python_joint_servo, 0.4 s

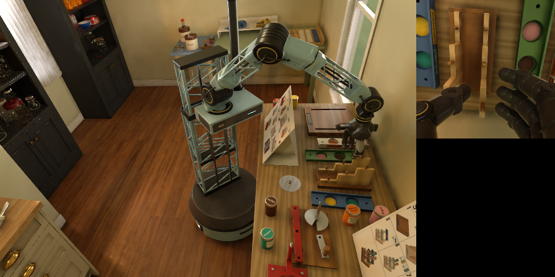R joints -7 43 35 93 -30 54 -88, 676 368 176, 0 -1 -100, -77 63 0, 37, tips 0 -33 176, 30 26 178, 0 26 178, -30 27 178. Torso joints 580. Base. Camera 1202 -566 1084, -71 29 -64, 47 87 -12
arm.servo_j([-0.121, 0.758, 0.617, 1.622, -0.520, 0.937, -1.530])
arm.gripper.move(0.037)
arm.move_thumb(0.000, -0.033, 0.176)
arm.move_index(0.030, 0.026, 0.178)
arm.move_middle(0.000, 0.026, 0.178)
arm.move_ring(-0.030, 0.027, 0.178)
torso.move(0.580)
base.move(0.000, 0.000, 0.000)

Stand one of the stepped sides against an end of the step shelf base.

arm.servo_j([-0.122, 0.766, 0.611, 1.628, -0.528, 0.915, -1.525])
arm.gripper.move(0.034)
arm.move_thumb(0.000, -0.030, 0.176)
arm.move_index(0.030, 0.027, 0.178)
arm.move_middle(0.000, 0.027, 0.178)
